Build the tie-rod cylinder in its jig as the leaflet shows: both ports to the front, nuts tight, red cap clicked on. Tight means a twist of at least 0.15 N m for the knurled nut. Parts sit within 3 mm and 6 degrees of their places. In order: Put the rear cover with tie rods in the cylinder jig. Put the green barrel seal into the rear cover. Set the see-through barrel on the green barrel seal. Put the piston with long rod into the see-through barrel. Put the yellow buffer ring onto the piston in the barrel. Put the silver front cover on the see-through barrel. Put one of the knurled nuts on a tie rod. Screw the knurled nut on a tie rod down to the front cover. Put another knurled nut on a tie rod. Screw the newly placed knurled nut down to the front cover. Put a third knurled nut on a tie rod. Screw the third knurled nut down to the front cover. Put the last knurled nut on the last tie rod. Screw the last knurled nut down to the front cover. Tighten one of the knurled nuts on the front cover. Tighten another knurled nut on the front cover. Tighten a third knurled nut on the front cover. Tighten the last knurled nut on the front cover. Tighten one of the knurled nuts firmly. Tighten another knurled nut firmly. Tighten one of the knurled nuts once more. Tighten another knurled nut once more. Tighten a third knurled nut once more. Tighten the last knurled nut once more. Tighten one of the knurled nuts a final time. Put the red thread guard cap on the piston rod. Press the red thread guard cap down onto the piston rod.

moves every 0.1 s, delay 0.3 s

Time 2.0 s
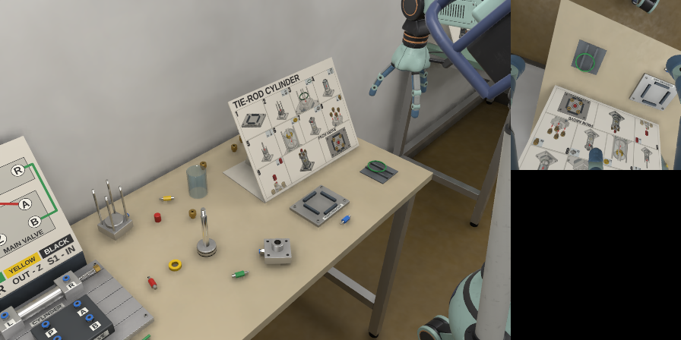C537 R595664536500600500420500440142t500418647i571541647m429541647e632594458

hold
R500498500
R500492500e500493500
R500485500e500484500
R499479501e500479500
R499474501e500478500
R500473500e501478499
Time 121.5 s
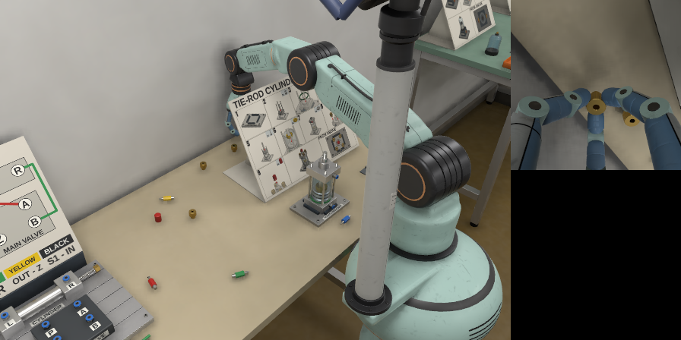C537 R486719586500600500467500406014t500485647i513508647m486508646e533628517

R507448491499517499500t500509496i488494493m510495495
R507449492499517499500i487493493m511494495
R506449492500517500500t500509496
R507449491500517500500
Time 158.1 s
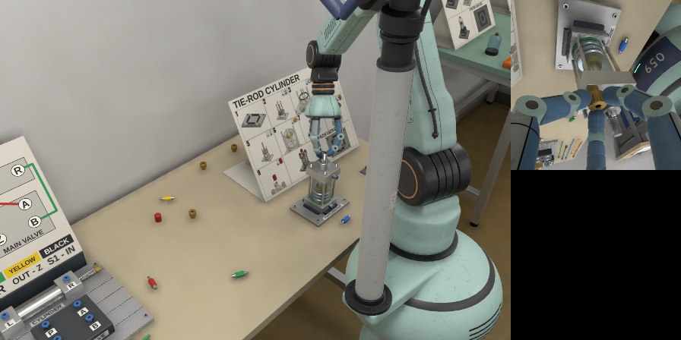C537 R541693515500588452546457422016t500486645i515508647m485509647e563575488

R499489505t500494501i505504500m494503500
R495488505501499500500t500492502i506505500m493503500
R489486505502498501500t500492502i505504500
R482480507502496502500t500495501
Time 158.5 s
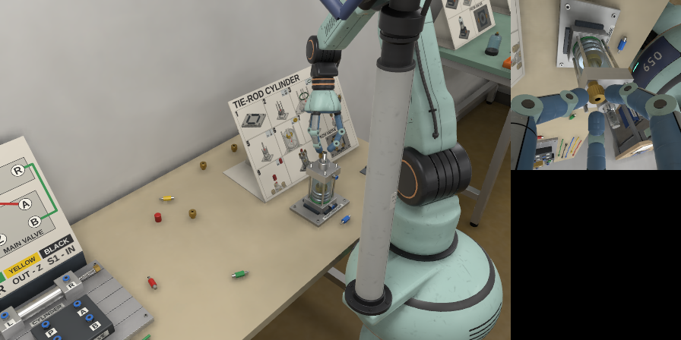C537 R541689517500588452547458422024t500482645i519509647m482511647e563574487

R476473510503495503500
R470467512504494503500
R466463513505493503500t500499500
R464464513505493504500
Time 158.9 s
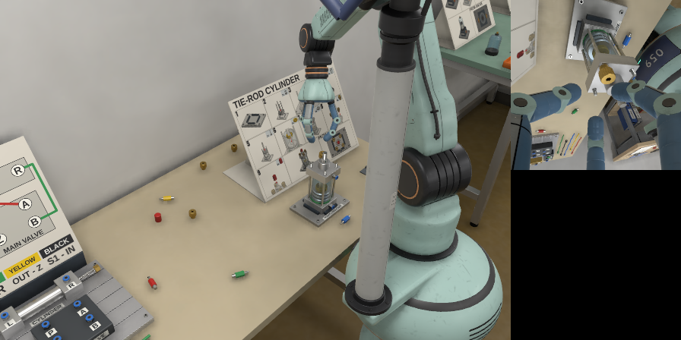C537 R534680520501590456552462423037t500474647i523513647m476513647e562573484

R463465513504493504500
R461468514504493503500
R459471516505492503500
R456476517505492503500
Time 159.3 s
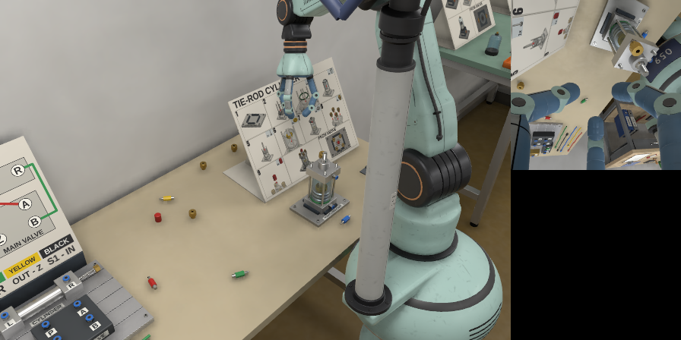C537 R518664526501593463561470427038t500473647i524513647m476513647e559572481

R454481518504493503500
R453487518504493503500
R452493519505493503500
R452504519505493503500
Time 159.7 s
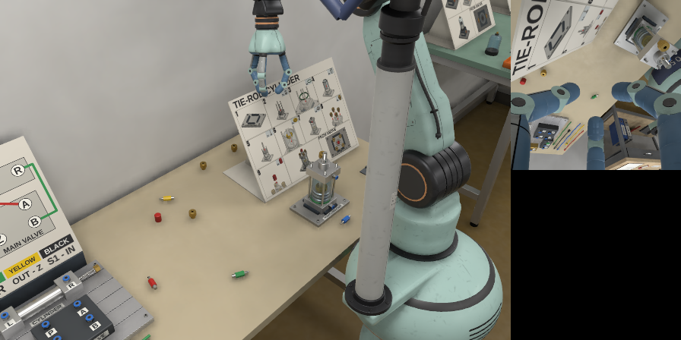C537 R497652534501595470572478434038t500473647i524513647m476513647e551577484

R451513519505492503500
R456526517505492503500
R463536514505493503500
R471544511506493502500
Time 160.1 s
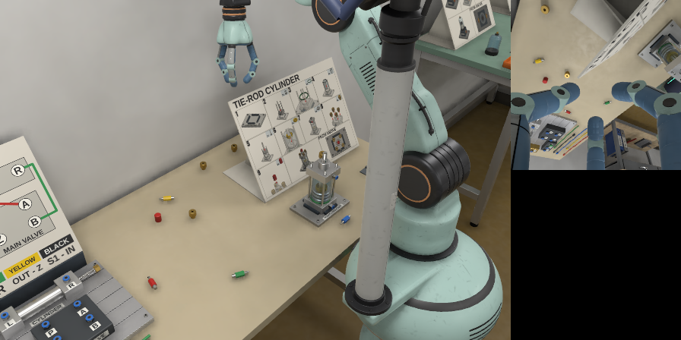C537 R476655542501597477580485441038t500473647i524513647m476513647e537589492

R478549509506492502500
R483552506505492502500
R487553504505492502500
R489554504506492502500
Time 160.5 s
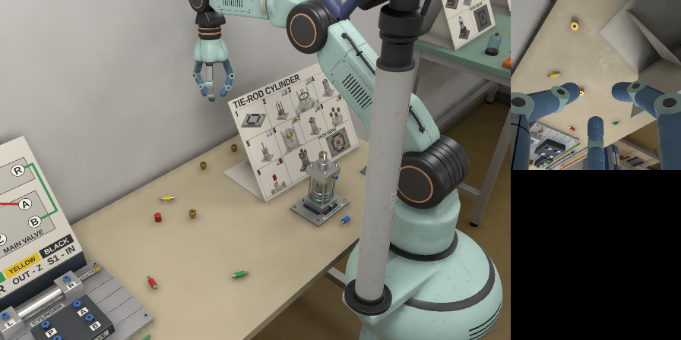C537 R466671546501599484585491449038t500473647i524513647m476513647e527601496

R491554504506492501500
R491553503506492501500
R491552503505493501500
R492547503505493501500
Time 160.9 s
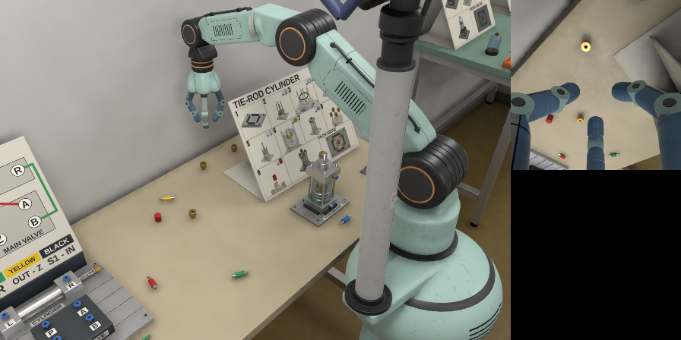C537 R460693548501600491591496459038t500473647i524513647m476513647e522609498

R500499500499500500500
hold
hold
hold
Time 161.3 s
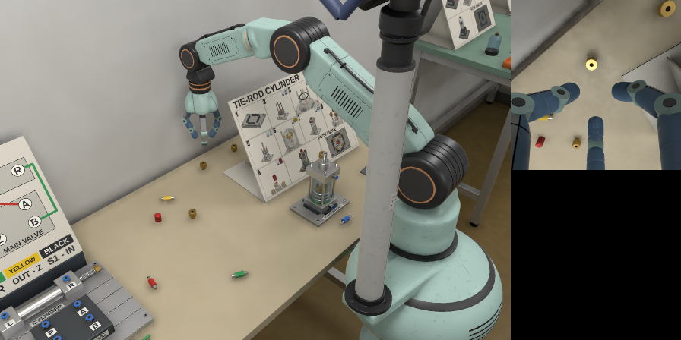C537 R459704549500600495593498463038t500473647i524513647m476513647e520612498

hold
R501500491501495500500
R501500483503489500500
R502500479503483501500
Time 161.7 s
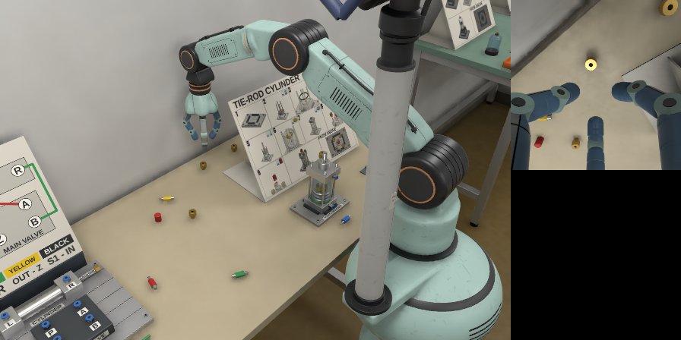C537 R459704549500600495593498463038t500473647i524513647m476513647e520613498

R502502480503479501500
R501502485502478500500
R500503489501478500500
R500503494500481500500
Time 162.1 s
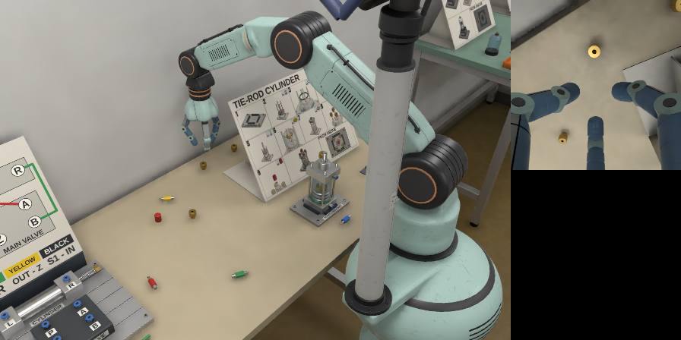C537 R459705540500600499599500490038t500473647i524513647m476513647e521605493

R501503496500483500500
R500502498500486500500
R500502499500487500500
R499502499500488500500
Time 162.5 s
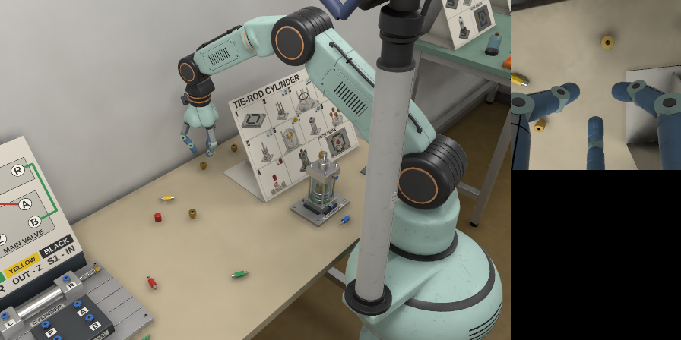C537 R460706538500600500598500518038t500473647i524513647m476513647e521603491

R499502499500489500500
R500502499500489500500
R500502499500488500500
R499502500500487500500
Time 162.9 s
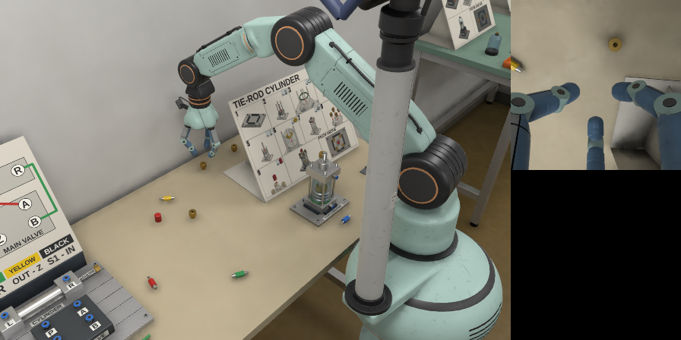C537 R459707537500600500594500535038t500473647i524513647m476513647e521603491

R499503501500486500500
R499504502500484500500
R499505503500481500500
R499506504500477500500
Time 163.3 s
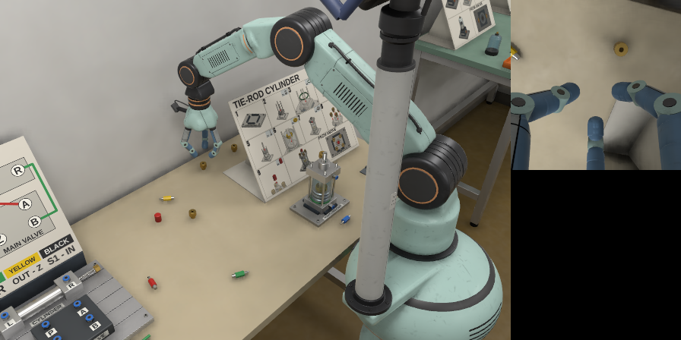C537 R459708537500600500585500553038t500473647i524513647m476513647e520604491

R498506506500475500500
R498507508500474500500
R498509510500473500500
R497509512500475500500
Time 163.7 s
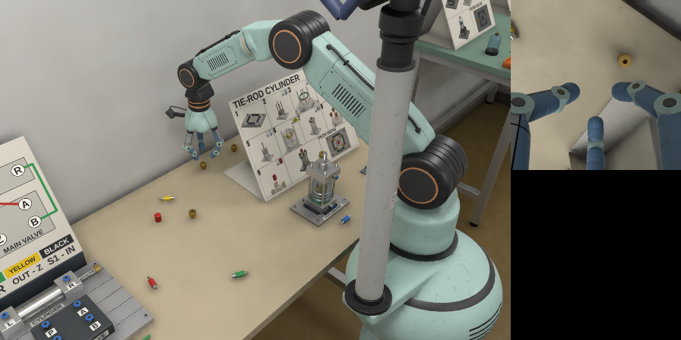C537 R458710539500600500565500576038t500473647i524513647m476513647e520606492

R497510513500476500500
R496511515500477500500
R496512516500478500500
R497510514500482501500
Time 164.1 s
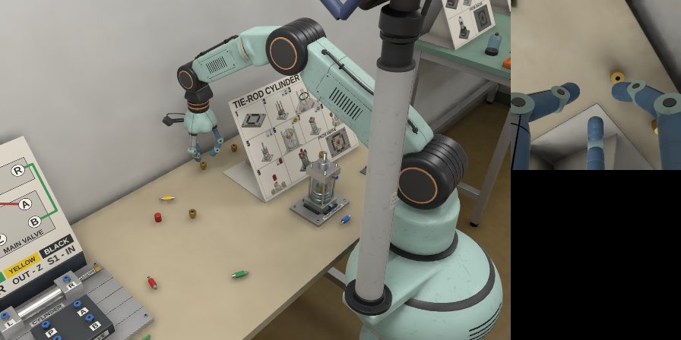C537 R457714544500600500532500595038t500473647i524513647m476513647e518612495

R498507510500487501500
R499504505500493500500
hold
R500500500
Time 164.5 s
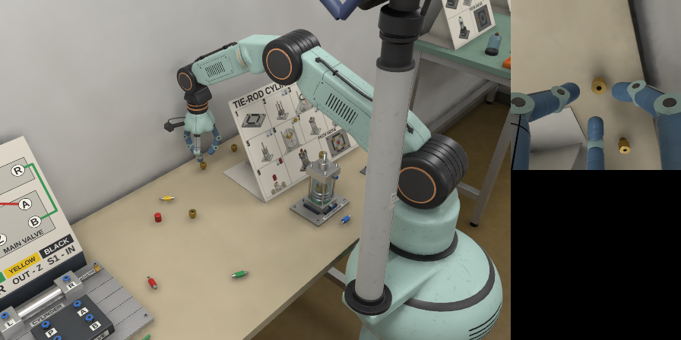C537 R456718550500600500505500600038t500473647i524513647m476513647e517619499

hold
R500501501
R501507500
R502513500
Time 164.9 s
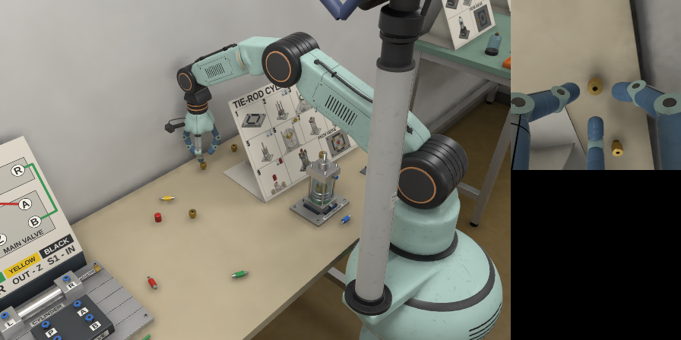C537 R456718550500600500503500600038t500473647i524513647m476513647e517620499

R502516500
R501517500
R500515499
R500511499
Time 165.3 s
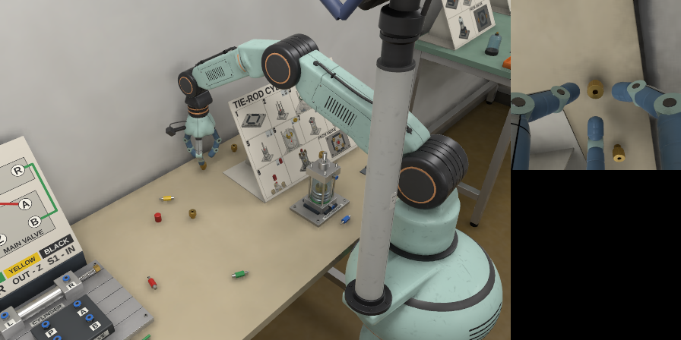C537 R456723550500600500503500600038t500473647i524513647m476513647e516622500

R500506500
hold
hold
Rt500505500i495498500m505497500
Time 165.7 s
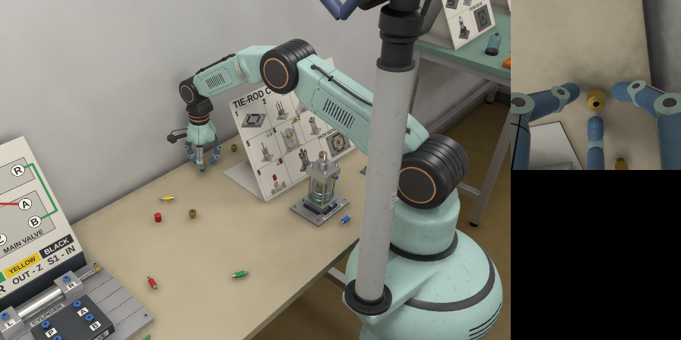C537 R457728550500600500503500600038t500473647i524513647m476513647e515625500

hold
Rt500505500i495498500m505497500
Rt500505500i495497500m505497500
Rt500505500i496497500m505497500
Rt500505500i496497500m505497500
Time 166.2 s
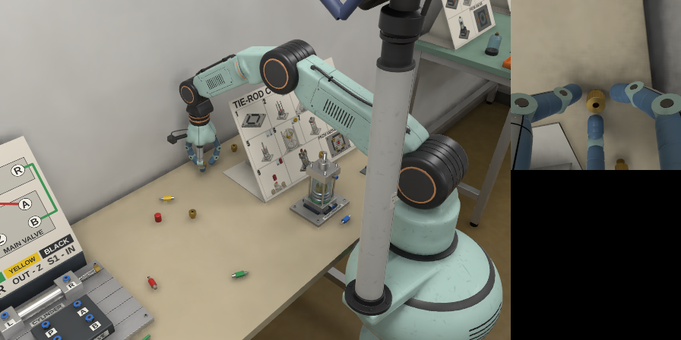C537 R457728550500600500503500600030t500477647i520512647m480511647e515625501

Rt500505500i495497500m506497500
Rt500505500i495497500m506497500
Rt500501499i498499499m502499499
Rt500504497i494497496m506497496
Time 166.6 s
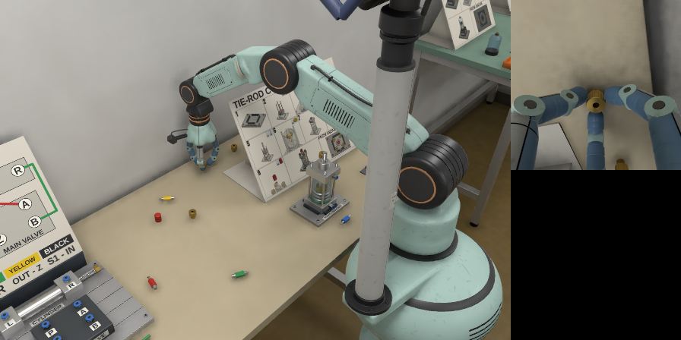C537 R457728550500600500503500600018t500483647i515509647m485508647e515625501

Rt500507496i490494494m510494493
Rt500509496i488493494m512493493
Ri489494494
R500499500
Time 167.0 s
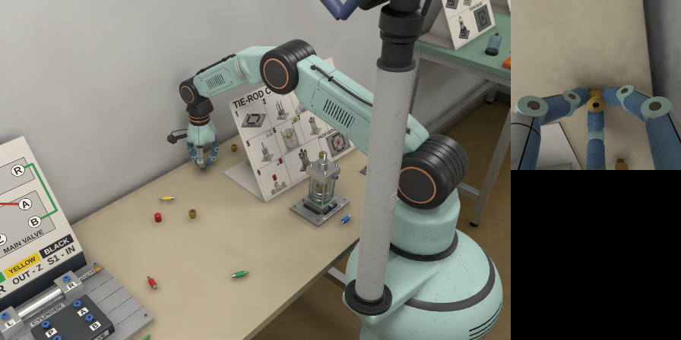C537 R457728550500600500503500600015t500484646i514508647m487507647e515625501

R500492500500499500500
R500483499
R502472495500498500500
R503462491500496500500
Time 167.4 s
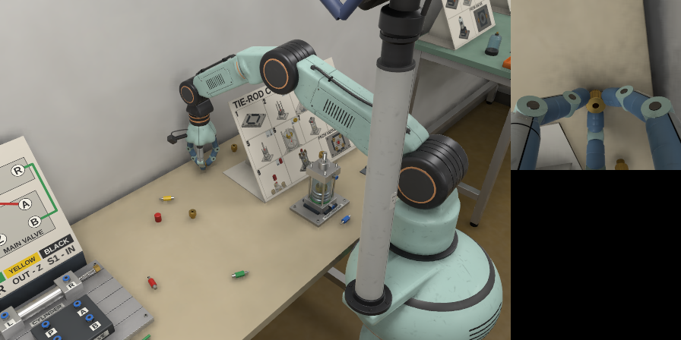C537 R457728550500600500503500600014t500484646i513508646m488507646e516624500

R504454487500495500500
R505451485500494500500
R505450484500494499500
R505450483499494499500
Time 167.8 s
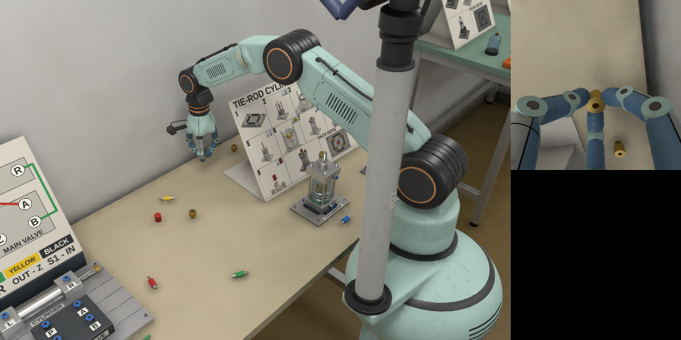C537 R457714547500600500498500600014t500484646i513508646m487507646e519612496

R505450483499494500500
R506450484500495500500
R507453484500495499500
R507460482499495499500
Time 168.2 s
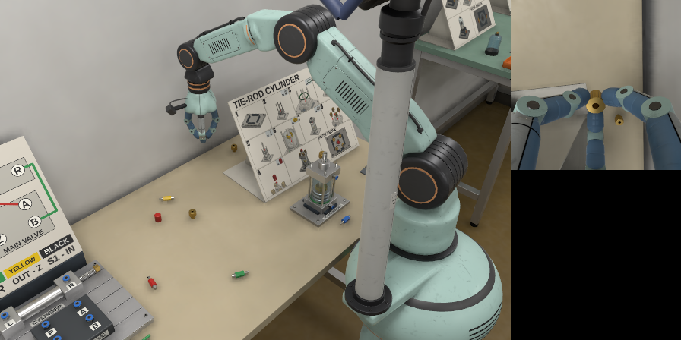C537 R460692540500600500489500599014t500484646i513508646m487507646e525597489

R509471475499495499500i490493494m511494494
R514481468499495500500
R520490461500495500500
R525497458500495500500
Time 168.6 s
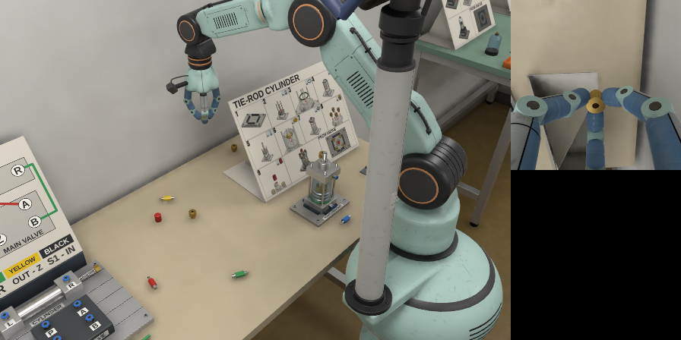C537 R463673531500600500481500598014t500484646i513508646m487507646e531587482

R531499458499495499500
R536500462499494499500
R541502470499494500500
R545504476499494500500
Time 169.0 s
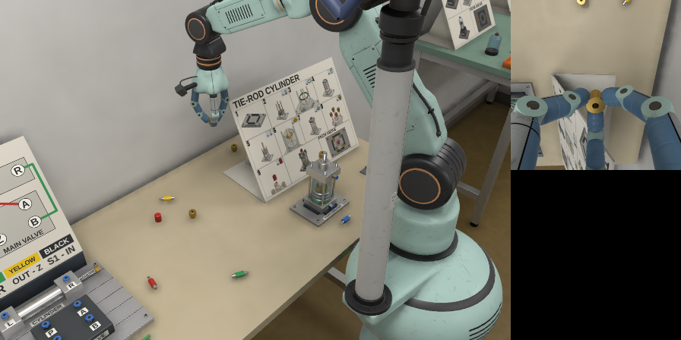C537 R472670515499600501474499597014t500484646i513507646m488507646e542574470

R548510485500495499500
R549516491500495499500
R549519497499494499500
R549520501499494499500
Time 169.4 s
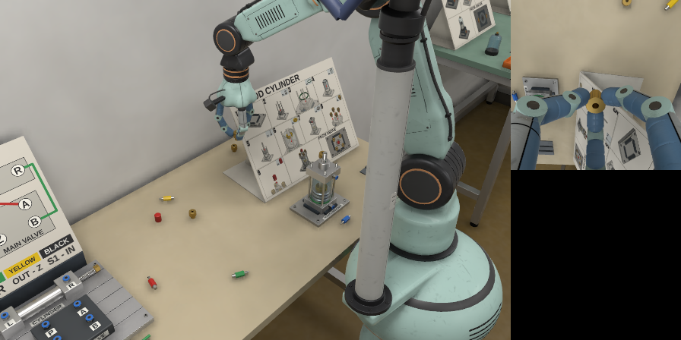C537 R491672503499600500465499594014t500484646i513507646m488507646e557566462

R549520505500494499500
R548518506500494499500
R544516507500495500500
R538513507500496500500
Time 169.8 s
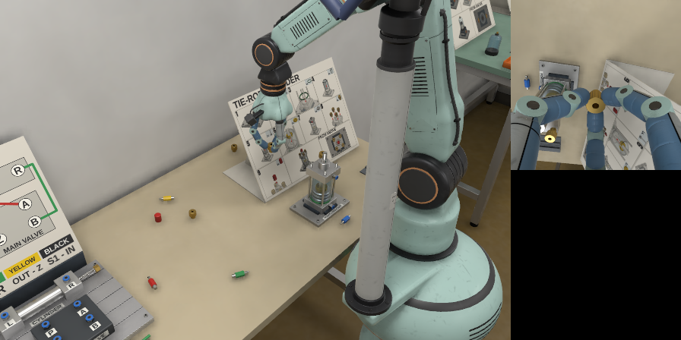C537 R512680502500600500458500591014t500484646i513507646m487507646e566563459

R528509505501497499500
R517506503
R507503502500499499500
hold
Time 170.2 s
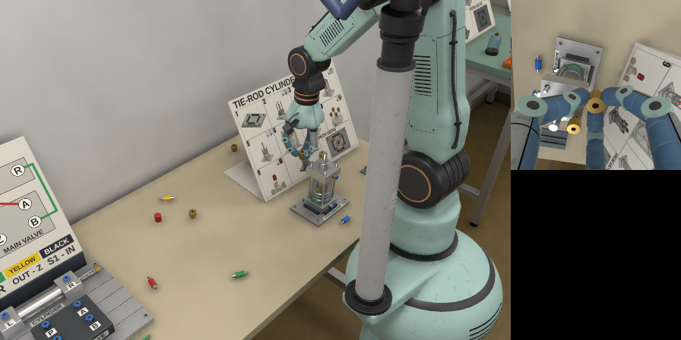C537 R530687505499600499451500587014t500484646i513507646m487507646e570563458

R500500500
hold
Ri490494495m510494495
R500503500
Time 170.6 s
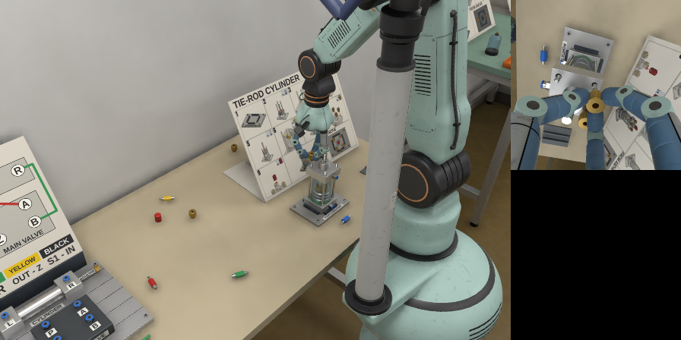C537 R533688505500600500450500587014t500484646i513507646m487507646e570563458

R499506499t500508497i491495496m509495496
R500508499t500507497i492495496
R500507500m508495496
R500506500
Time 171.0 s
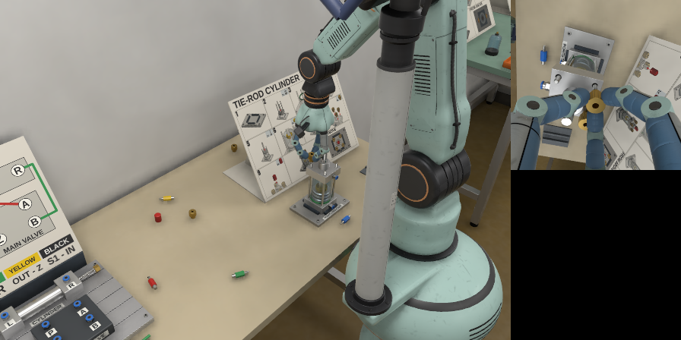C537 R533690505500600500450500587014t500485646i514508646m487507647e570563459

R500506500
hold
hold
hold
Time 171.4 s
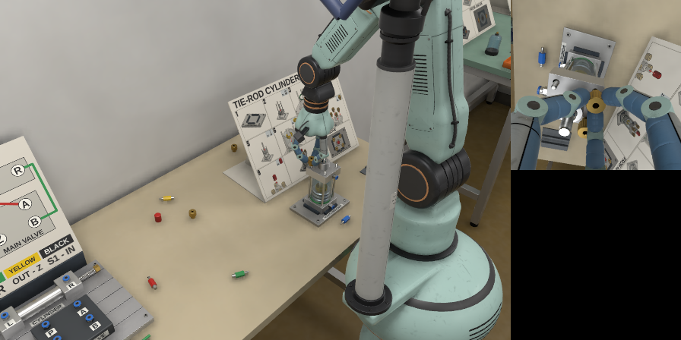C537 R533692505500600500450500587014t500485646i513507646m487507647e568563461

Rt500505498i495496497m507497497
R499500500500500499500t500502499i498499499m502499499
R498499499500500494500t500499500i501501500m499500500
R497500499500500488500t500497500i503502500m497501500
R497500500500500484500t500495500i505502500m496502500
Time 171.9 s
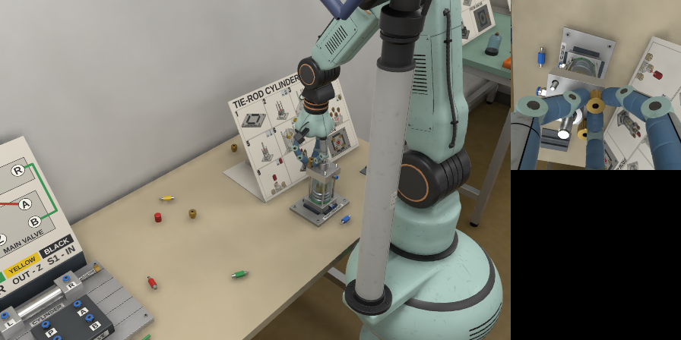C537 R533692505501600500450501587015t500484647i514508646m487507647e568564461

R497500500500500482500t500495500i504502500m496503499
R497500500500500482500t500497500
R496501500500500482500
R496501500501500483500m500501500
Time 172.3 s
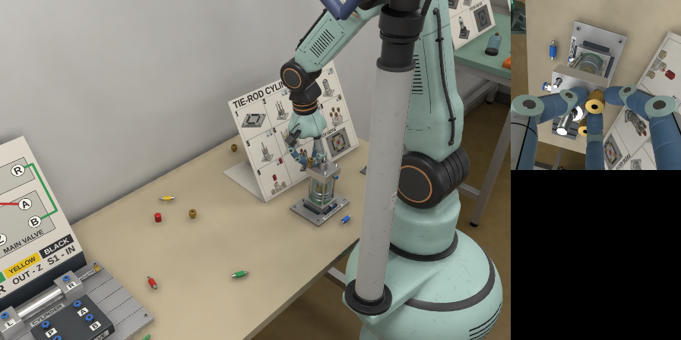C537 R533692505522597500451511587024t500479647i518510646m482509647e560566465

R497501500499497486500
R499500500491481492500
R500500500482465497500
R501500500477458499500
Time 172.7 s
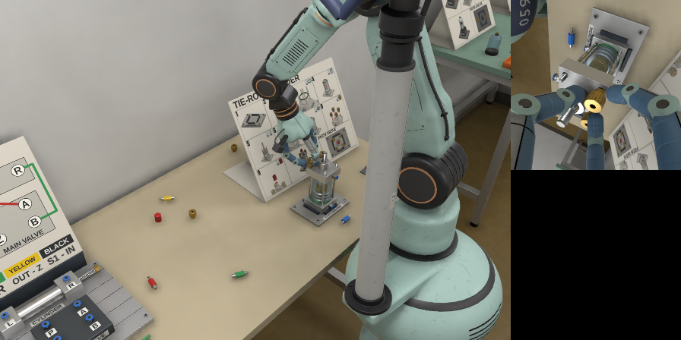C537 R532692505545589500454523586027t500478647i518510646m481511647e550571470

R500501500476457500500
R500501500476456500500
R500500500477457500500
R500500500477456500500
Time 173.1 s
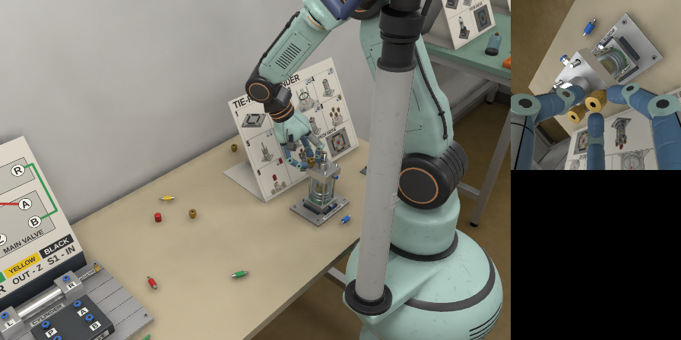C537 R532692505548588500418544536027t500478647i518510647m481511647e548572471

R500500500476455500500
R500500500476457500500
R500500500476456500500
R500500500476456500500
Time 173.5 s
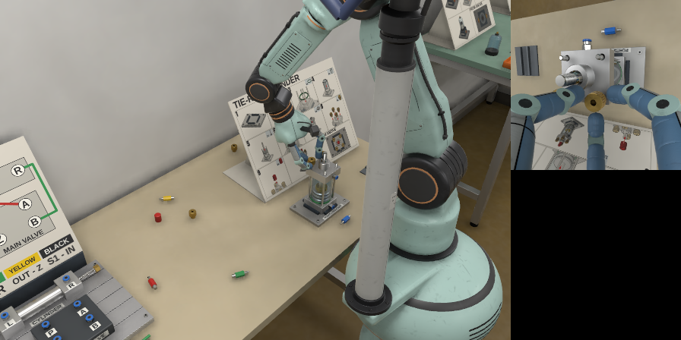C537 R532692505547588500418544463027t500478647i518510647m481511647e548572471

R500500500476456500500
R500500500477456500500
R500500500477455500500
R500500500476456500500
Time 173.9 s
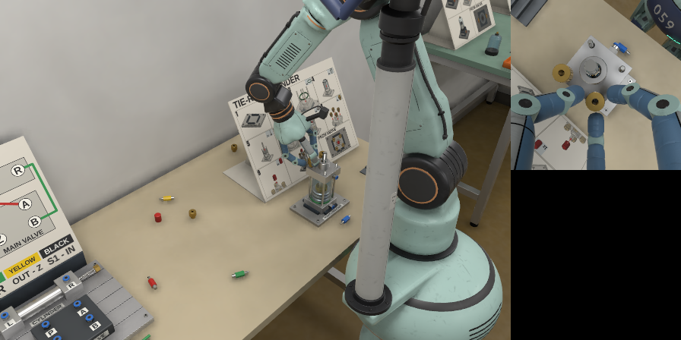C537 R532692505547588500461520410027t500478647i518510647m481511647e548572471

R500500500476457499500
R500500500477456500500
R500500500478459500500t500505500i496498500m504497500
R501501500486474500500
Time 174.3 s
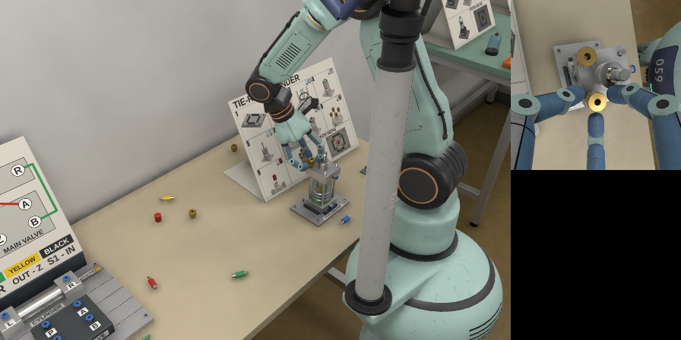C537 R532692505548588500526486404027t500478647i518510647m481511647e548572471

R502503500t500505500i496498500m505497500
Rt500501499i499499499m502499499
Rt500502499i496497498m503498498
R500501500t500503498i495497497m504498497
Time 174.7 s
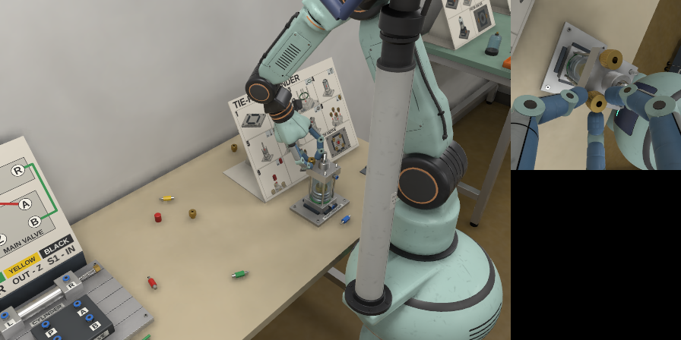C537 R532692505548588500560468427019t500483647i516510647m485508647e548572471

R500501500500500500500t500503499i495497498m503498499
R500501500502503500500
R500501500510520500500t500503499i495497498
R500501500520537500500i494497498m504498498
R500501500525546500500t500503499i492500498m505497498
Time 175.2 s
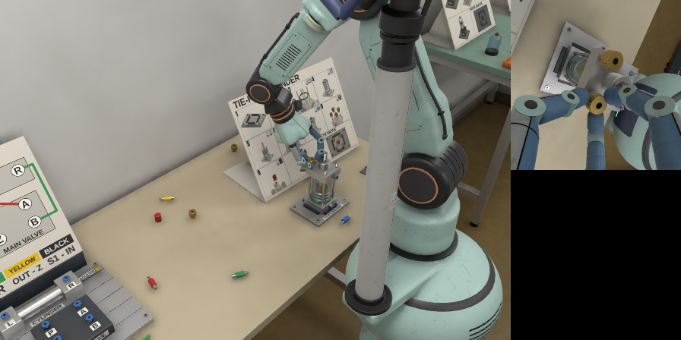C537 R532693505548588500559468426018t500484646i516509646m486508646e548572471

R501501499526548501500i490504497m505494497
R501502499526548501500i490504497m504493497
R500501500526548500500m503494498
R500501500526548500500t500504498
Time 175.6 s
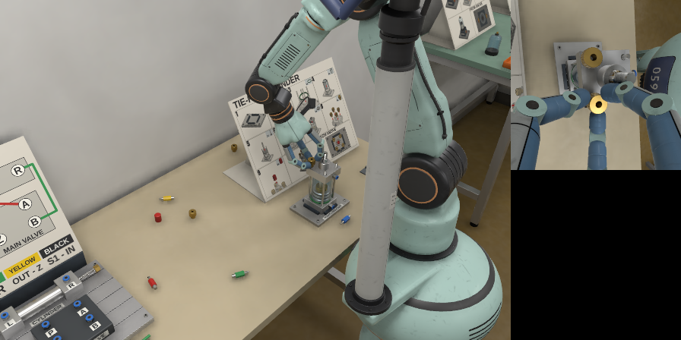C537 R532693505548588500503498400016t500484646i516506646m487509646e548572471

R501500500526547500500t500505498i496497498m502496499
R501500500526548500500i498496499m501496499
R501500500526548500500
R501500500526547500500
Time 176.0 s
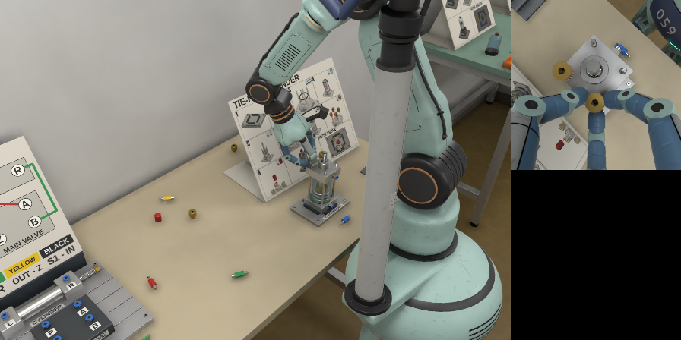C537 R532693505547588500439533428016t500482647i511510645m488508645e548572471

R501500500525547500500t500505498i497497499m504499499
R500501500525547500500m504499499
R500500500525547500500
R500500500526548500500m504497498
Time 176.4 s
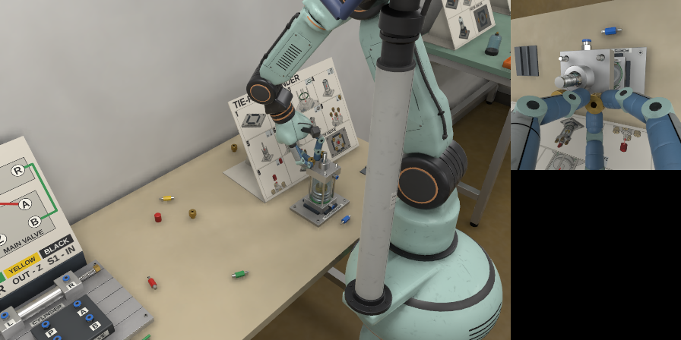C537 R532693505547588500412547501012t500485646i512507645m488506645e548572471

R500501500525546500500
R500501500525546500500
R500501500525546500500i495500498m506495496
R501501500526547500500
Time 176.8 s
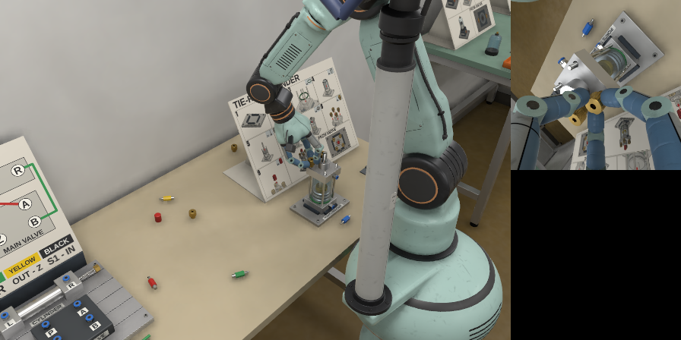C537 R532693505548588500440533573015t500484646i513507645m487508646e548572471

R501501500526547500500t500504498i494502499m506492496
R501500500525547500500
R501500500525547500500
R501500500525546500500
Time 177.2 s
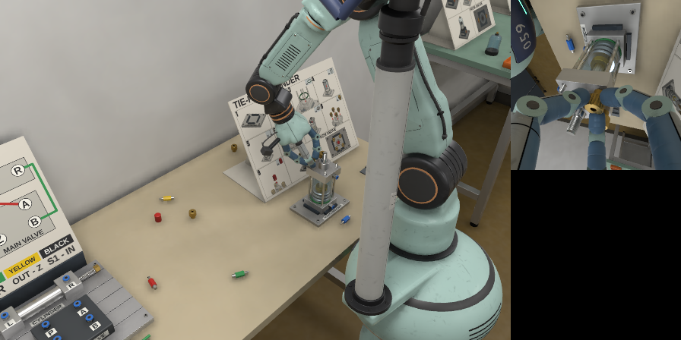C537 R532693505547588500513493599016t500485646i513507645m485510647e548572471

R500500500526546500500t500503499i497496498m506496497
R500501500526547500500
R500501500526547500500
R500501500526547500500i494496497m505494497
